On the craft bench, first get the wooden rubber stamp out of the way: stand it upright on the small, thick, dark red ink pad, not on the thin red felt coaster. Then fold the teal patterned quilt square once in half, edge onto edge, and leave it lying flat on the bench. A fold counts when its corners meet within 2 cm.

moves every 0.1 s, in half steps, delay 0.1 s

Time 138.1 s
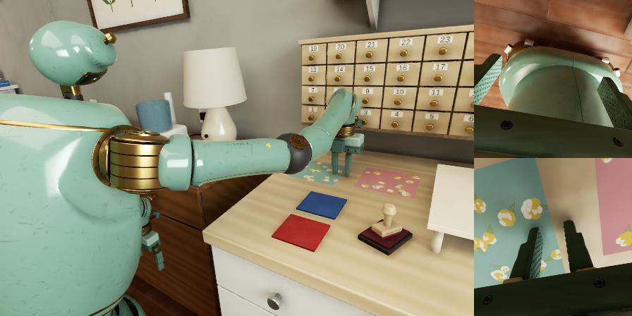C522 R571606451500600500581500441025e524561397 L407675447499600500582500442110e337624434

hold
hold
hold
R499500498
R499502498
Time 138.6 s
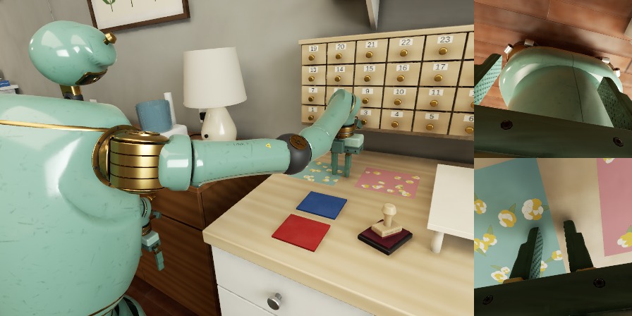C522 R571606451500600500581500441025e524562397 L407675447499600500582500442110e337624434

R500502500
hold
R500500500
hold
hold
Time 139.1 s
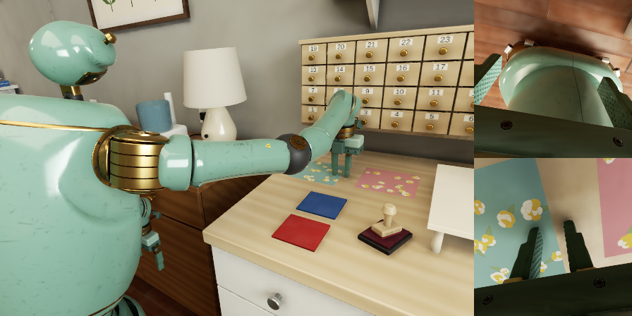C522 R571606451500600500581500441025e524562397 L407675447499600500582500442110e337624434

hold
R499502498
hold
hold
R500504500
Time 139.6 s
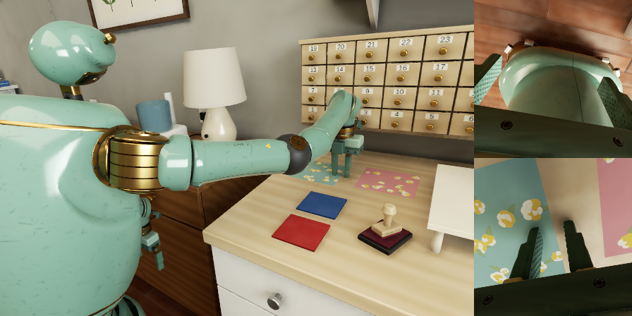C522 R571606451500600500581500441025e524562397 L407675447499600500582500442110e337624434

hold
hold
R500504500500500500497
hold
R499502498500500500497
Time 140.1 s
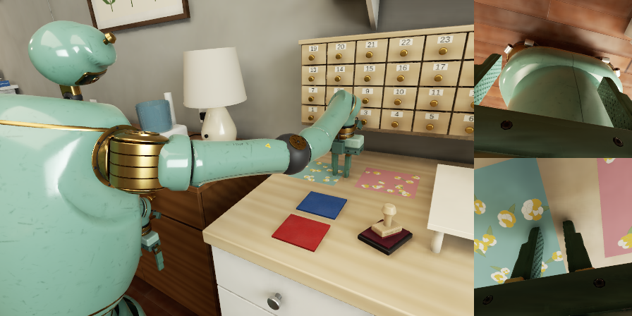C522 R571606451500600500581500441022e524562397 L407675447499600500582500442110e337624434

hold
R501502497499500498497
hold
R500504500500500500497
R500504500500500500500
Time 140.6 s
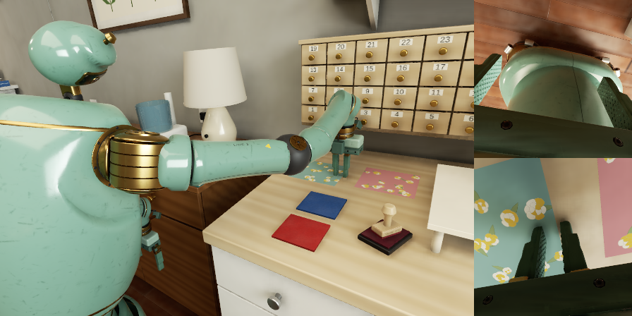C522 R571606451500600500581500441015e524562397 L407675447499600500582500442110e337624434

R500502500500500500497
R501504497
R501504497499500498497
hold
R500506500500500500497
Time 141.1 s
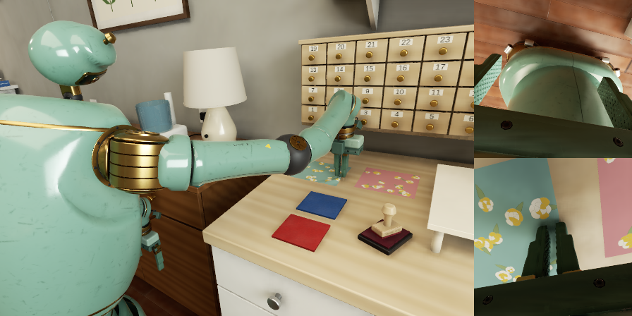C522 R571606451500600500581500441008e524562397 L407675447500600500582500442110e337624434

hold
R500506500500500500497
hold
hold
hold
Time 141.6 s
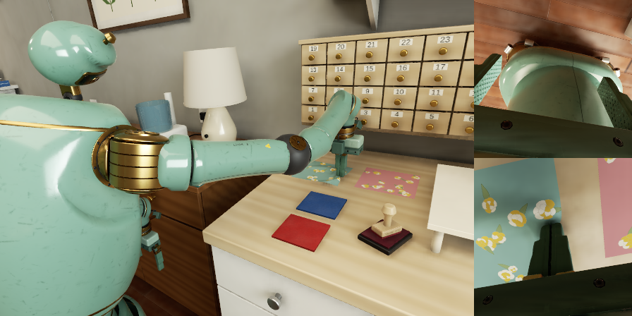C522 R571606451500600500581500441000e524562397 L407675447500600500582500442110e337624434

R496488502
R492474506
R488462507
R483460510499500498500
R481462513
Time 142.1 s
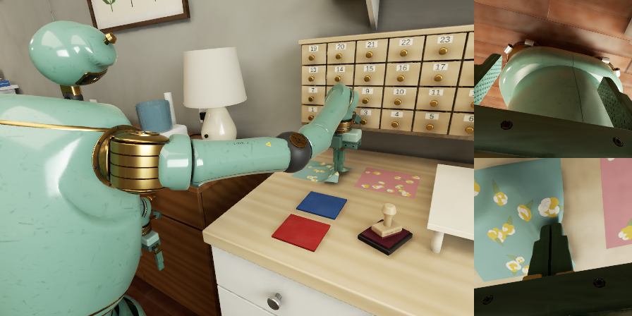C522 R569600453501600500581499441000e525560397 L407675447499600500582500442110e337624434

R479468516497500497500
R473472518497500497500
R471474519496500495500
R469480520496500495500
R468486523495500493500
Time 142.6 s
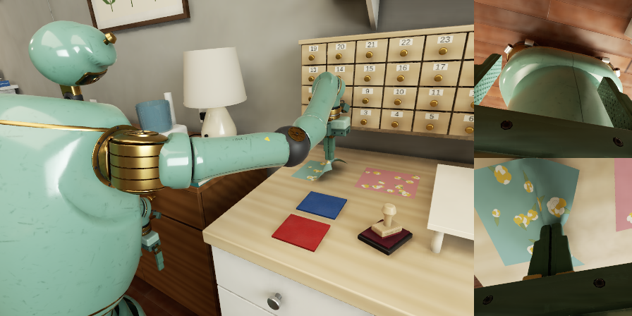C522 R563593457504600497581495441000e524558399 L407675447499600500582500442110e337624434

R468492523494500492500
R467496523494500492500
R468500523492500492500
R468504523492500492500
R468508523493500490500
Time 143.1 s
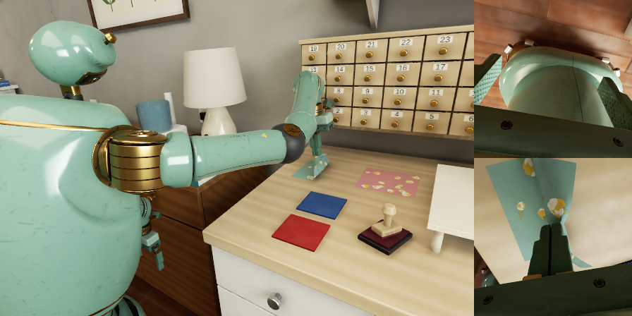C522 R555592463512599492580486441000e523557403 L407675447499600500582500442110e337624434

R468512523493500488500
R470516522491500489500e490496517
R472518521491500489500
R481524513490500487500
R488530507489500485500
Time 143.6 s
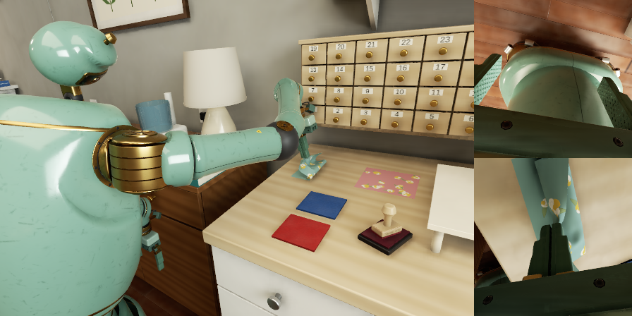C522 R547597469523596483577471444000e519558409 L407675447499600500582500442110e337624434

R496530502489500485500
R501524497490500487500
R503514497
hold
hold
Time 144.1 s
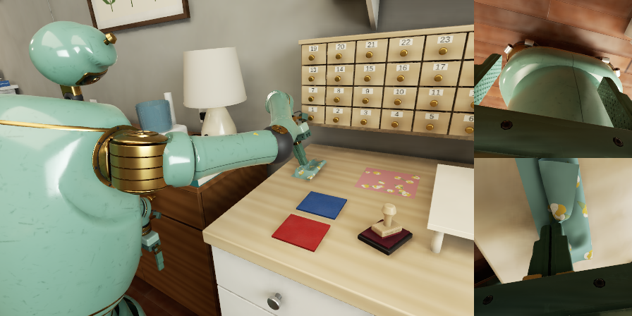C522 R547603469532592477574461446000e517560411 L407675447499600500582500442110e337624434

hold
hold
hold
hold
hold
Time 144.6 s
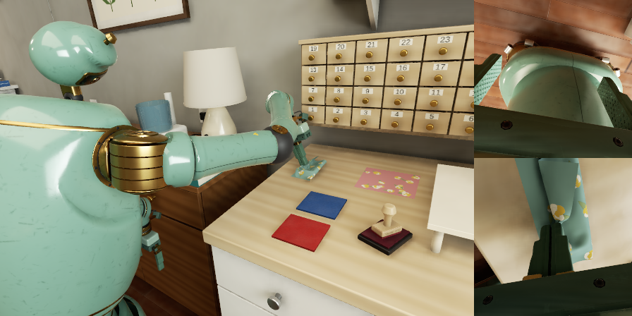C522 R547603469531592477574461446000e517560411 L407675447499600500582500442110e337624434

R499498498500500500530
hold
hold
hold
hold
